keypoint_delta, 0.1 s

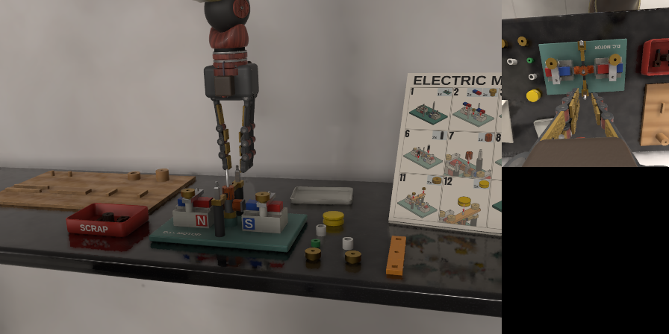R -40 250 1011, 0 100 0, -95 0 32, 27. Camera 376, -1 26 97, 100 5 0

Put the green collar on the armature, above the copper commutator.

R510476490502501509498501490
